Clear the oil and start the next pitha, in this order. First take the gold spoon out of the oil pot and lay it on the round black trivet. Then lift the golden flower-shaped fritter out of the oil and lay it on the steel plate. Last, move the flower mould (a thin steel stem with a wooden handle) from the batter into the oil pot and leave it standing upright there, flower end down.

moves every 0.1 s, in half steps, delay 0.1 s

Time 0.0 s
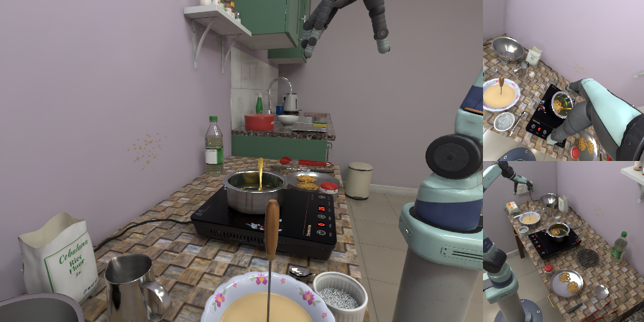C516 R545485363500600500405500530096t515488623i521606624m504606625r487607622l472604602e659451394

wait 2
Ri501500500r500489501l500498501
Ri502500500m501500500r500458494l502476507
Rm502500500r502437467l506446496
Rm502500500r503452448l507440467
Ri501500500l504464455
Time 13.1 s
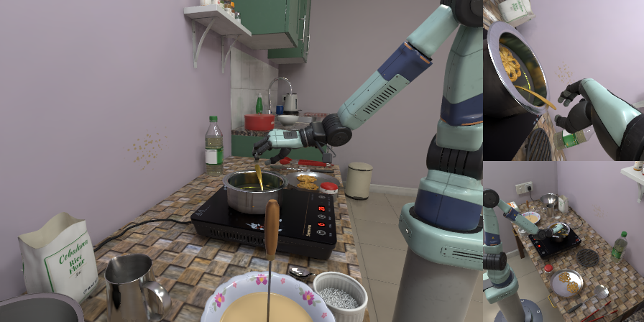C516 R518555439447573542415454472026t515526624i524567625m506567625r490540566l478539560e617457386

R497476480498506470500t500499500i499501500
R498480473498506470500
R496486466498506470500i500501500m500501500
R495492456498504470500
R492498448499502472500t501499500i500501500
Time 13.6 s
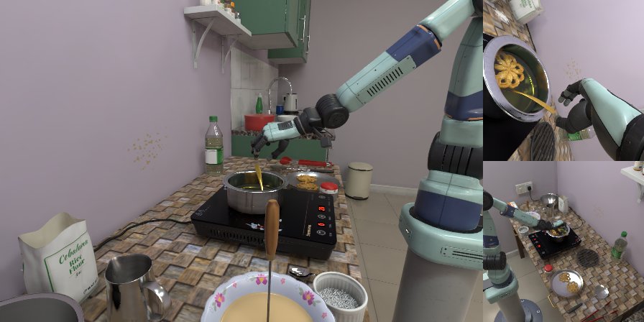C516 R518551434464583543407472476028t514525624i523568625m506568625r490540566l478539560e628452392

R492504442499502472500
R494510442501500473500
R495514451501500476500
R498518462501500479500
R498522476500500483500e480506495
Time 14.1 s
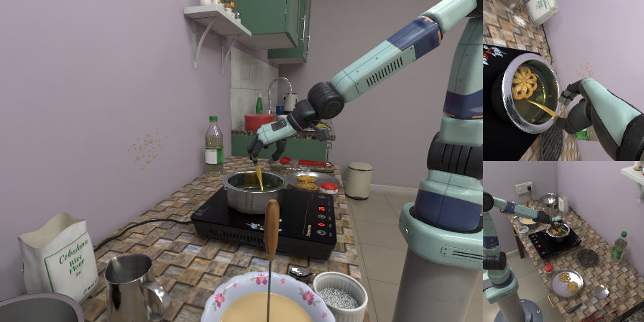C516 R517552424481588543403490477030t515525624i523569625m506569625r490540566l478539560e629451395

R500524489501500487500e477506492
R499524499501500490500e479508491
R497520503
R499514504
R499508504
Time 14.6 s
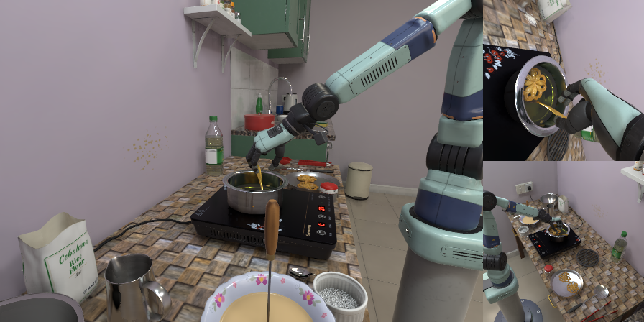C516 R517557421489589544403499478030t515525624i523569625m506569625r490540566l478539560e624453394

hold
hold
hold
R499504501500502500500i500499500
R497508503
R496514504t500504499i500497499m500497499r500500499l500500499
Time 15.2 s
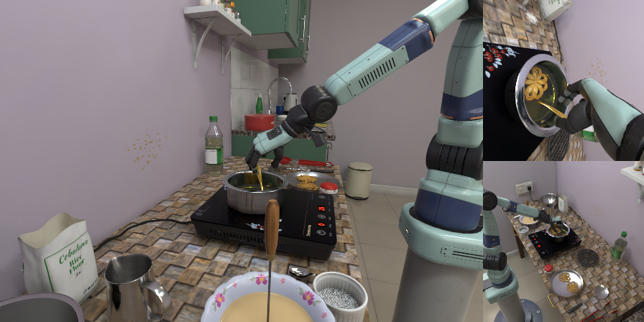C516 R517558422489589544402499478029t515525624i523569625m506569625r490540566l478539560e623453394

R496518507500502500500t500503500i500498500m500497500r499500500l501500500
R496522510499504501500t500502500m500499500
R496526510t500501501i500499501m500499501
R496528510500504503500t500501500i500499500m500498500
R495524509500504503500i500498500r501500500
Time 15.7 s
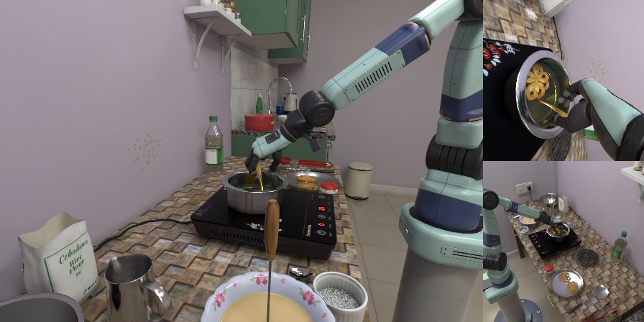C516 R516561423490589544402499480024t515528624i523566626m506566626r489540566l479539560e620455392

R496520504t500503499i500497499m500498499
R494516503t499499501i500499500m500499500
Rt500502500i500498500m500498500r500500499l500500499
Rt500507499i500496499m500496499r500500497l500500497
R500502500t499500500i500501500m500501500r499500500l500499500
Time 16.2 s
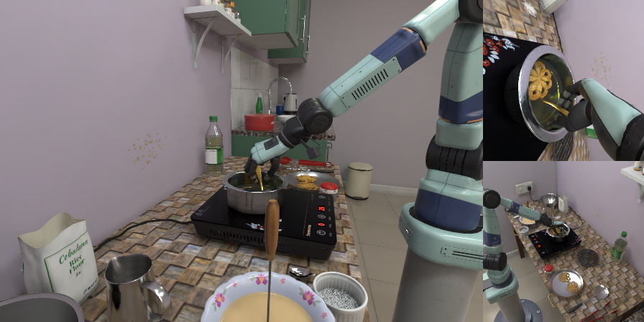C516 R515565424490589544402498481020t515529624i523564625m506564625r490540566l479539559e617456390

Rt500498500r500500501l500500501
Rt500496501r500500502
hold
Rt500504500i500495500m500496500
Rt500505500
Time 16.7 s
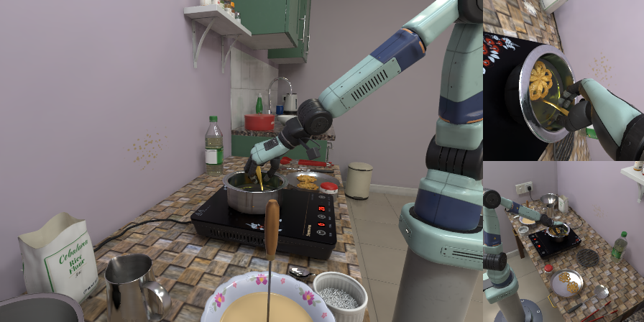C516 R515565424490589544402498481021t515529624i523565625m506565625r490540566l479539559e617456390

Rt500505500i500495500m500495500
Rt500504500i500495500m500495500
Rt500504500i500495500m500495500
Rt500504500i500494500m500495500
Rt500501499i500499499m500499499
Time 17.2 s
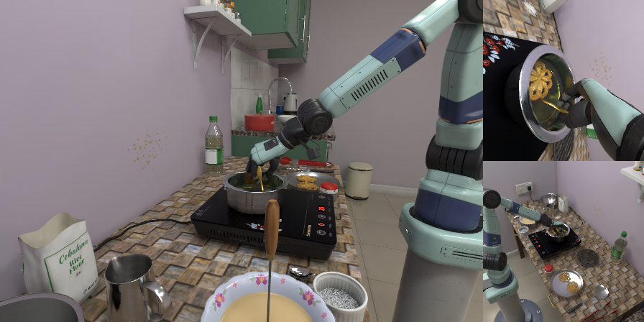C516 R515565424490589544402498481007t515535625i524557626m506557626r490540566l479539559e617456390

Rt500506498i499498499m500498499r500500498l500500499
Rt501507498r500500497l500500497
Ri500497499r500500497
Rm500497499r500500497l501500497
Rm500496498r500500497
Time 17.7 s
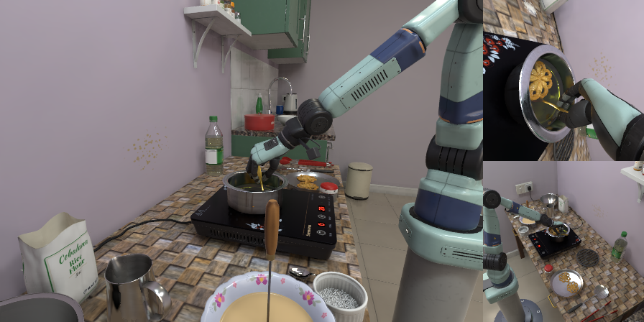C516 R515565424490589544402498481006t515536624i524556626m506558626r490540563l479539557e617456390

Rt500506498i499497499l500501498
hold
Rm499497499r500501499l500501499
hold
hold
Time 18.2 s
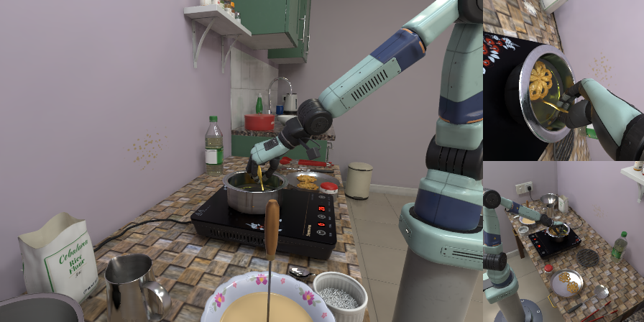C516 R515565424490589544402498481006t515536624i524556625m506557625r490540560l479540554e617456390

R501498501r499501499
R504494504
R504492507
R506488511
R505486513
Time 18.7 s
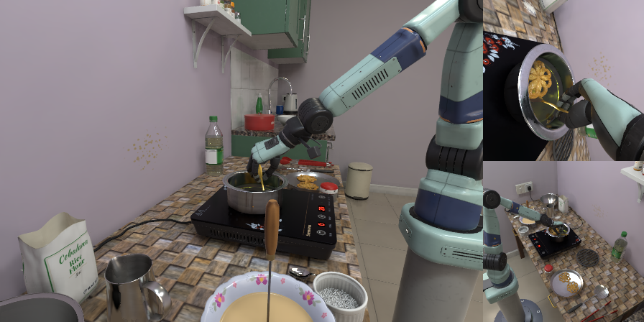C516 R516564425490589544402498481006t515536624i524556625m506557626r490541559l478541554e618455391

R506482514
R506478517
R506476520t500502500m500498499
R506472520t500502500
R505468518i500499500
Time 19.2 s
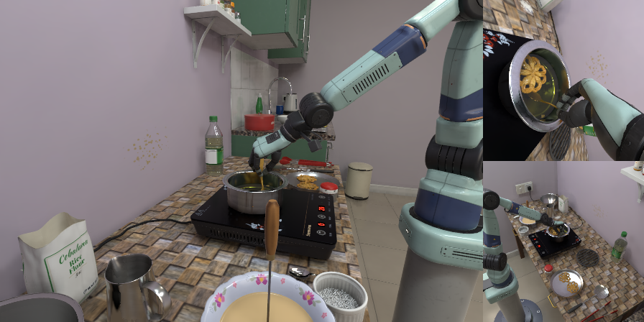C516 R517561428490589544402498482000t516540623i523553625m506556625r490541559l478541554e620454394

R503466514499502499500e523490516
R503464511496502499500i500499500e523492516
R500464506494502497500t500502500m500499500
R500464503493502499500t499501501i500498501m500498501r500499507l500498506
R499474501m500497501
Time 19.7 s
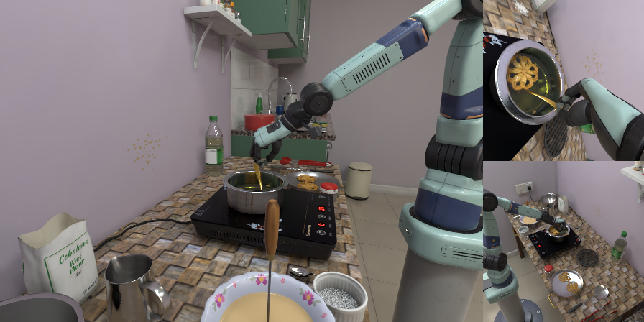C516 R518554431491590542402498482000t516541623i523553625m506554624r490541560l478541554e625452398

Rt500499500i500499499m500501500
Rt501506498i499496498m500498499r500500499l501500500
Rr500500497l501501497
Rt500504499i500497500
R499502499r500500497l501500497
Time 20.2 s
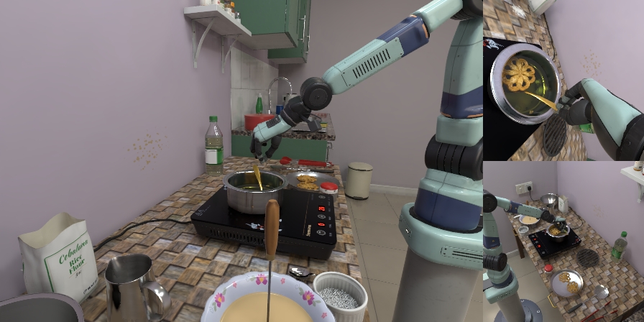C516 R517551431491591541401498483000t515543624i523551625m506552625r490540564l479539558e627451400

R498504496l500500498
R498508493503498500500t500503499i499499499m500499500l500500499
R497510489t501500500i500501499m500501500r500500502l500500502
R495514485503498500500t500495500i501507500m500506500r500501504l500500503e488506475
R495516482503498500500t500497500i500504500m500503500e488508469
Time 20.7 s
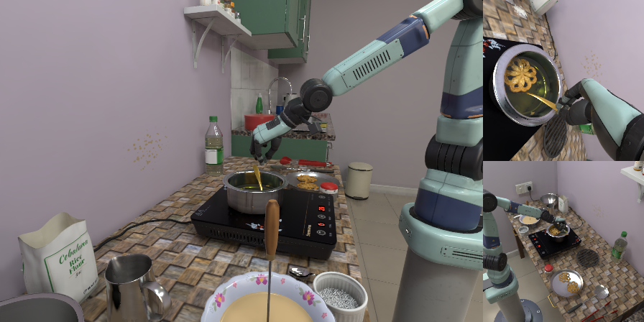C516 R517553429491590542402498482000t515541624i524552625m506552625r490540563l478539557e626452399

R495518476506496500500t500492500i500508500m500507500r500500502l500500502
R495518473506494500500t500496500i500503500m500503500
R494520469506494500500t500493500i500506500m500507500l501500501
R495522468506494500500t500497500i500503500m500503500
R495524470506496500500t500494500i500506500m500506500
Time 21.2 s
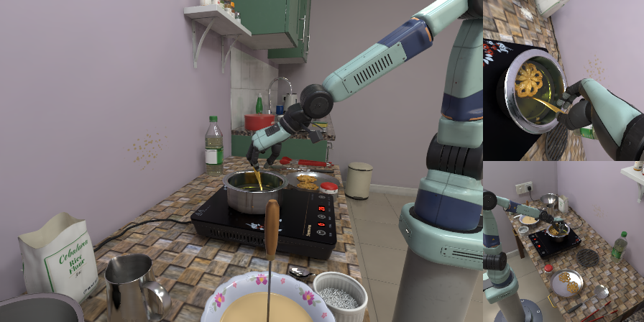C516 R516556425490589544402499479013t515533624i524561625m506561625r490540566l479539559e624453393

R495524473506496500500
R495526485
R497528492503498500500
R497528500503498500500
R499526507
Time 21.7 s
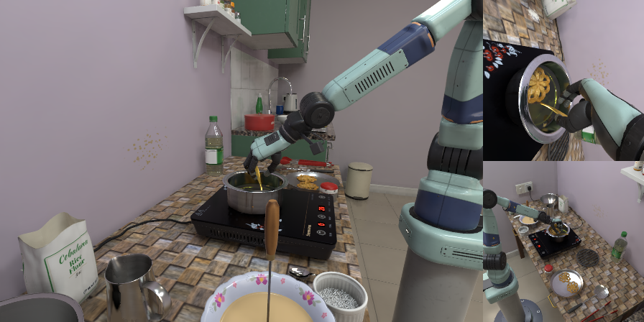C516 R515562421489588547403500477023t515528624i524566625m506566625r490540566l479539559e620456387

R499524510
R497522511
R499518507
R500514506
hold
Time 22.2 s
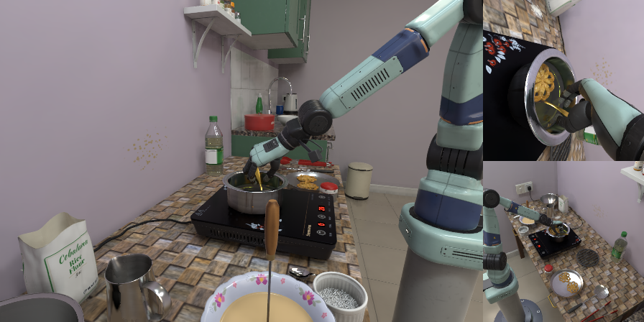C516 R515565423489587547403500477023t515528624i524566625m506566625r490540566l479539559e617457387

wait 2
Rt500501500i500498500m500499500
R500498500t500502500i499499500
Rt501507498i499497499m500497499r500500498l500500498
Rt500504500i500495500m500496500r500500501l500499500
R500498500t500502501i500497501r500500501l500500501
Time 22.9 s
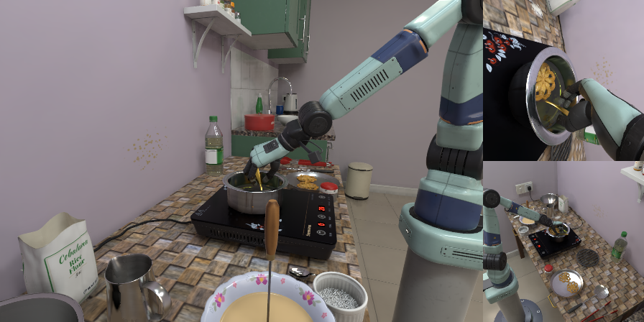C516 R515566423488587547403500477015t515533623i523562625m506563624r490540565l479539559e616457387

Ri500497500m500497501
Rt500502501i500495500m500496501
Rt500504500i500495500m500496500
Rt500505500i500495500m500495500
Rt500505500i500494500m500495500
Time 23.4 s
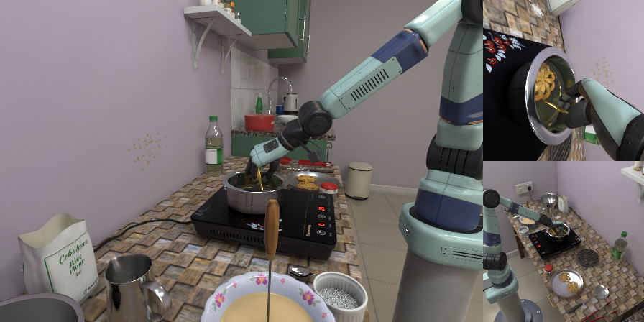C516 R515566423488587547403500477007t515535625i524557626m506558625r490540566l479539560e616457387

Rt500502499i500498499m500499499
Rt500507497i499497498m500498498r500500499l500500499
Rt501512496i499496498m500496498r500500497l501500497
Rt501512496m500495498
Ri499495498r500500497l501500497
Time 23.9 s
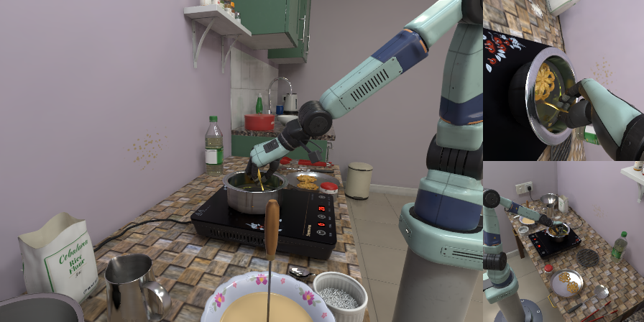C516 R515566423488587547403500477005t515537624i524555626m506557626r490540564l479539557e616457387

Ri498494498r500500497
Rm499494497r500500497l500500498
Rr500500497l500500498
hold
Rr500501497l500501498
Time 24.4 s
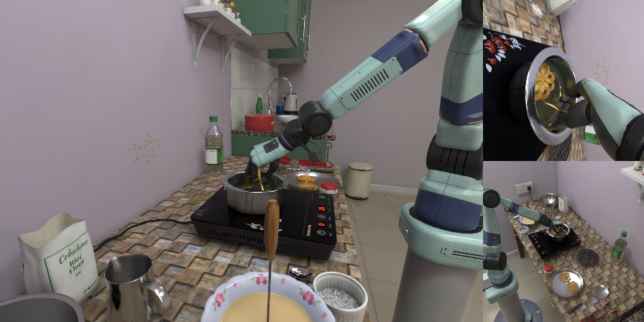C516 R515566423488587547403500477004t515537624i523555626m506557625r490540560l479539554e616457387

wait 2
Rr500501498l500501498
R500498500
R500496500
R500492500503500500500r499502499
R500492500504500501500
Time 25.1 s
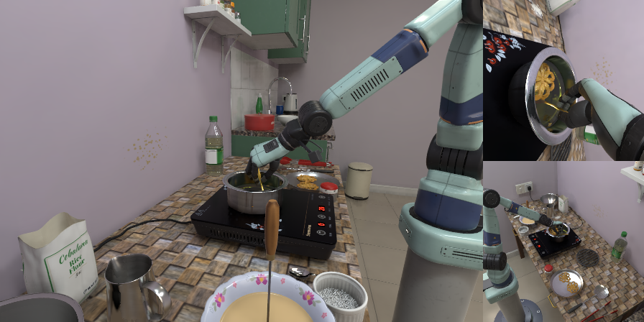C516 R515566423488587547403500477004t515537624i523555626m506557625r490542556l478541551e616457387

R501492501507500501500
R504492501511500503500
R504492501513500504500
R503490500516500504500
R503488503516500504500
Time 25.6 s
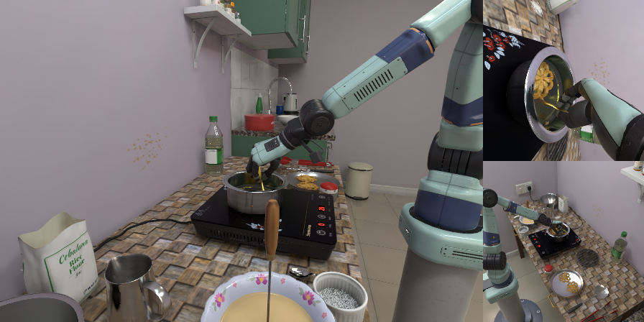C516 R515564423487584552403500476004t515537624i523555626m506557625r490543556l478541551e618459380

R504488501517500502500
R506488503516500504500
R503490503516500504500
R503490503513500504500
R501492501513500504500
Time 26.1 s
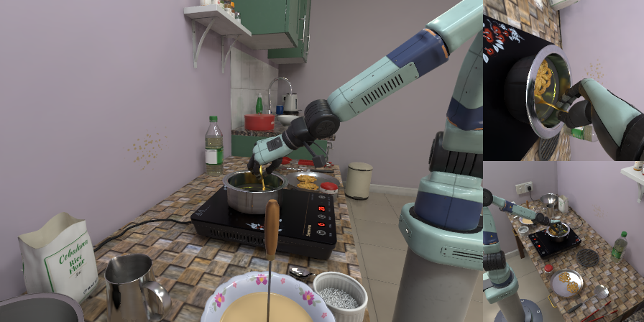C516 R516561424485578561403500476004t515537624i523555626m506557625r490543556l478541551e620463370

R503492503511500503500
hold
R501496501506500500500
hold
hold
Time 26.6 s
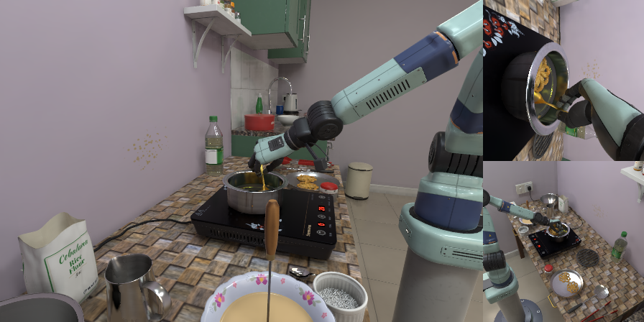C516 R516560425484574565403500476004t515537624i523555626m506557625r490543556l478541551e621465365

hold
R501498501
R501494501
R501486501497500500500
R501480501
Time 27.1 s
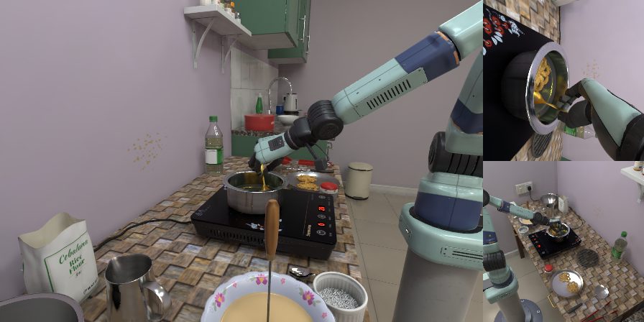C516 R517559425484574566403500476004t515537624i523555626m506557625r490543556l478541551e621465365

R499472501494502500500
R499468501493502499500
R499464501489504497500
R499462504486504497500
R497462506480506498500
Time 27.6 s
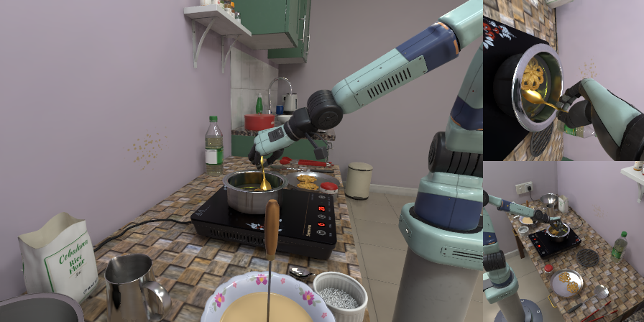C516 R517554425486577563403500478004t515537624i523555626m506557625r490543556l478541551e624461370

R496462507477508498500
R497462509474508495500
R500464508472510495500
R502468510474508495500
R502472510476508496500
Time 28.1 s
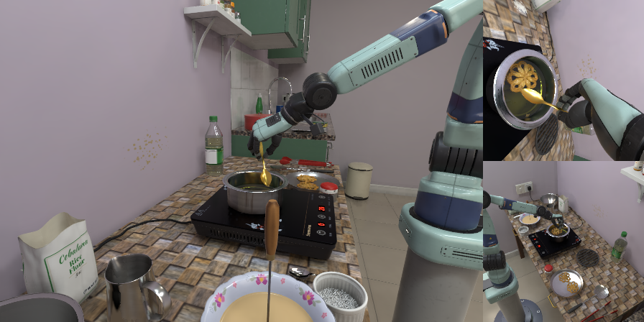C516 R516547426491587548401499484004t515537624i523555626m506557625r490543556l478541551e628454386

R500476508480506498500
R499478507483506498500
R499482504486504497500
R499486501489504497500
R499492501
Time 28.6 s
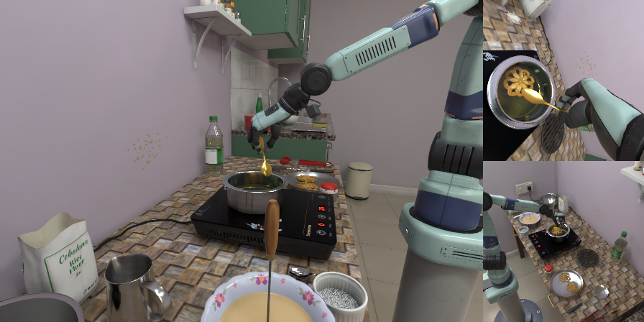C516 R516543427495592538401499487004t515537624i523555626m506557625r490543556l478541551e629452394

hold
hold
hold
R499500507
R500502514497500500500
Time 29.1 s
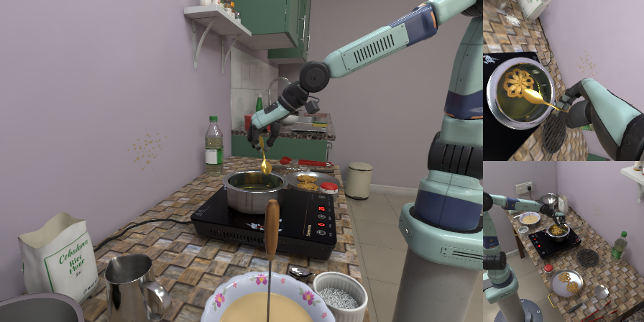C516 R516542427495593537401500488004t515537624i523555626m506557625r490543556l478541551e629452394

R498504526494502500500e490502504
R497504535494504500500e485502505
R494506544492506500500e477504503
R491508555489506500500t500510497e470506508
R489510567486506500500e459508511
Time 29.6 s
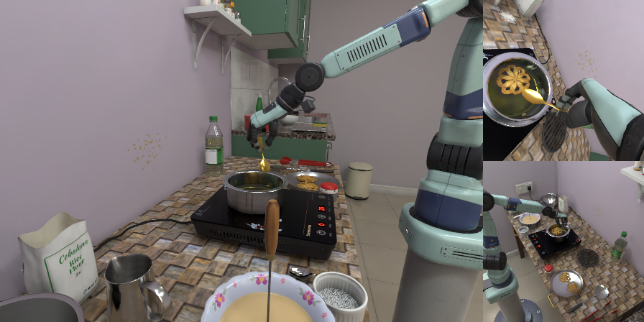C516 R516543433496594534400499490004t515537624i523555626m506557625r490543556l478541551e627452395

R486510578484508499500e451512511
R486510584484508499500e447514513
R491510585483508500500e444516510
R492510584483508500500e441520507
R492510584483510500500e434524503
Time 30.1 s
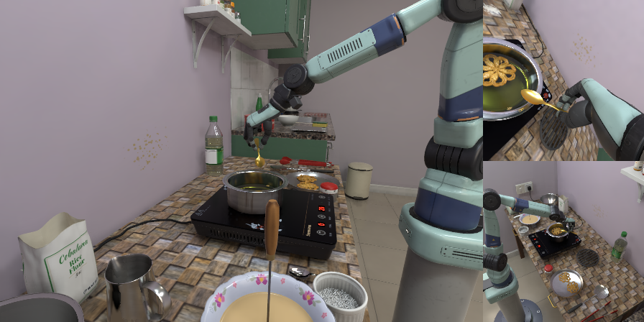C516 R513545447498597524400499495004t515536624i523555626m506557625r490543556l478541551e618454397

R489510584483510500500e426530502
R488510582483510500500e419538500
R488512582483508500500e414544503
R486514581483508500500e411550506
R486522578483508500500e410554513
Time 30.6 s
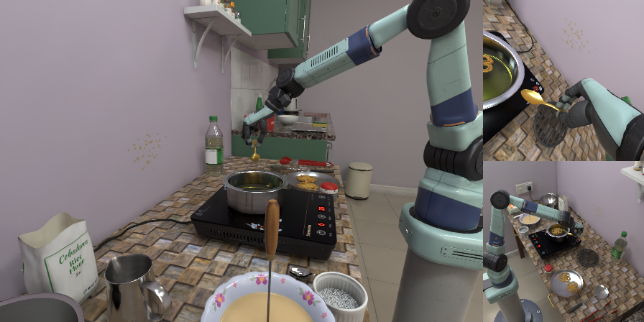C516 R511547463500599512400499502004t515536624i523555626m506557625r490543556l478541551e604460397

R485532574486508500500e413556519
R486542567486508500500t501505498l500501500e417558523
R486550561487508502500t500499502i501499501m501499502r500497511l501498509e420562526
R488548550489506500500e433556521
R492534531493504502500t500501501m501498501e455540515
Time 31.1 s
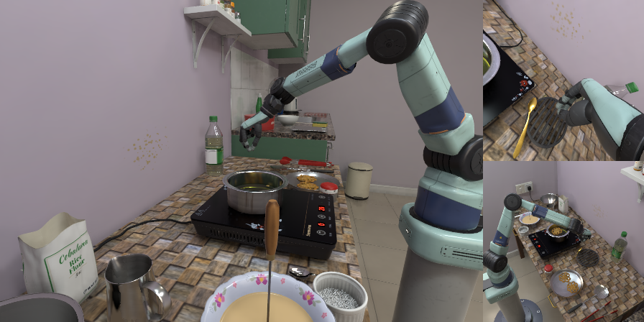C516 R508554477500600502400500507000t515541624i523552626m506552625r490541562l479540556e587471400

R496516516t501503499i500497499m500499499r500500502l500500501
Rt501508497i499495498m499496498r500500498l500500498
Rt501504499i499497499m499498499r500500497
Rr500500497l501500497
Rr500500497
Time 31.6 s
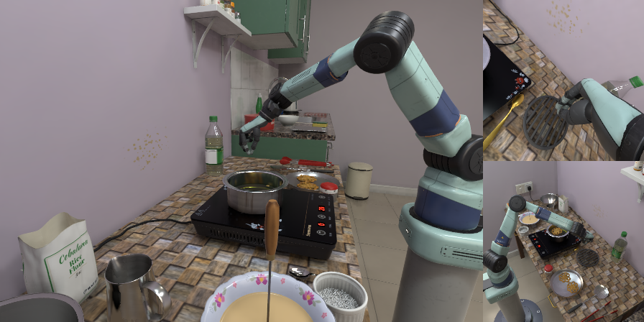C516 R508558479499600500400499509000t515542624i524550625m506551625r490540563l479539557e581476402

Rl500501498
Rr500501498
hold
Ri500498500
Rt500497501i501508502m500497498
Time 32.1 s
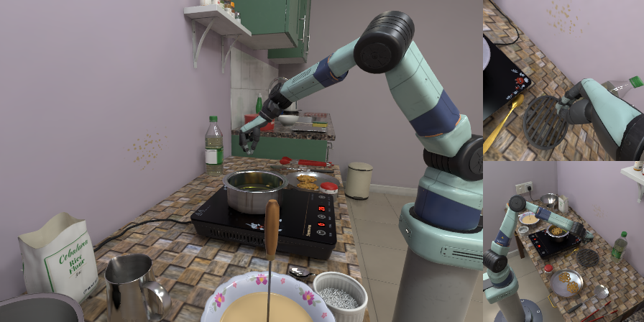C516 R508558479499600500400499509000t515542624i524551626m506551625r490541561l478540555e581476402

Rt500480503i501522504m499488483r500500501
Rt499464502i497542501m499487464r500500502l501500501
Rt500458499i492543496m500496459l501499503
Rt501468497i493526496m501505471r500500502
Rt500480496i494517495r500500502l500499503
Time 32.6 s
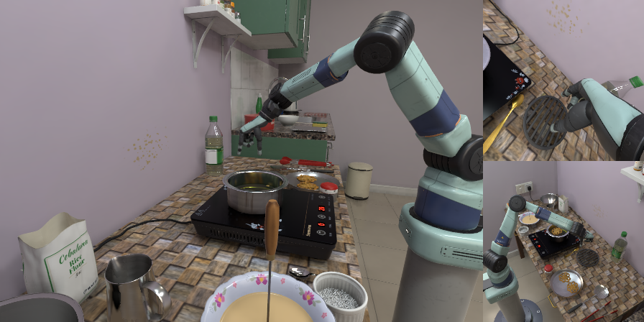C516 R508558479499600500400499509050t515502626i519593628m505540582r490541563l479540557e581476402

Rt500490497m501502495r500500502
Rr500500502
hold
hold
R501500499500504500500t500501500i500503499
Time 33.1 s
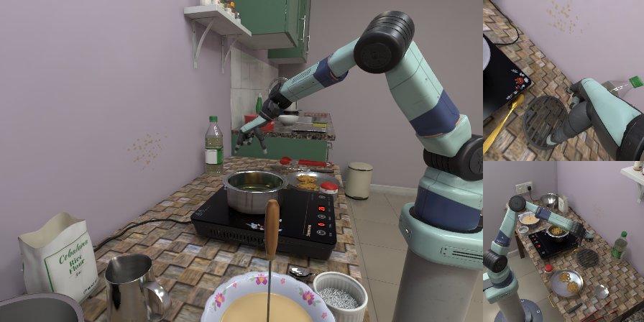C516 R508558479499600500400499509070t515488623i515602625m506543574r490541566l479539560e581476402

R506502497499506499500t500502501i500502499
R508502494499512499500
R510504493497518497500t500503501i500499500
R513506490496524499500t500503501i500501500
R517508488496528499500t500505501i500500499
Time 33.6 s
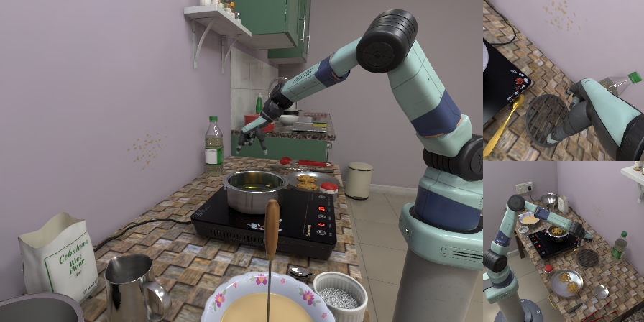C516 R509558478500600499401500515065t515491624i515598626m506543574r490541566l479539560e582476400

R524510487496534499500t500506501i500499500
R525512482496538496500t500504500i500499499
R528512482496540496500t500503500i500502499
R528514482496542496500t500503499i500499498
R528512482494542497500t500504500
